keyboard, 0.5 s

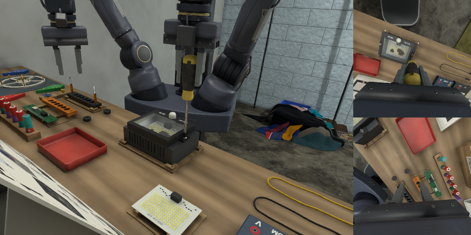R -306 190 691, 0 100 0, -89 0 -45, 39. L 35 149 514, 0 100 0, 92 0 -39, 33. Base. Camera 1163, 2 43 90, 100 -5 0

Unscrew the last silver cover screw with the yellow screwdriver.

L> a1 s1 q62 x33
